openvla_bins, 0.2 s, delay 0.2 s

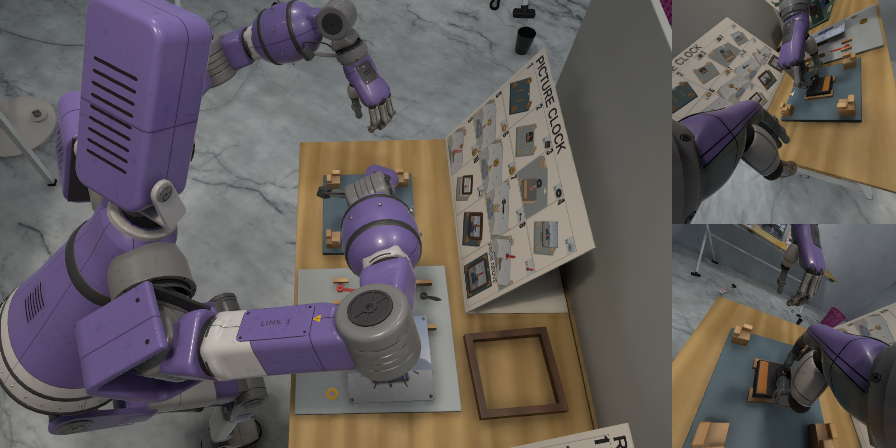R 69 -42 1177, -5 48 88, 33 -82 46, 9, tips 18 30 107, 18 63 108, 6 44 65, -10 42 57. L 65 -224 1245, 4 50 86, -64 -65 41, 30, tips 15 -24 124, 21 -69 126, 4 -69 125, -12 -70 122. Base. Camera 1043, -4 -50 -86

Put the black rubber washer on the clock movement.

128 131 133 128 128 128 0 128 128 128 128 128 128 128 128 128 128 128 128 128 128 128 128 128 128 81 128 128 128 128 128 128 128 128 128 128 128 128 128 128 128
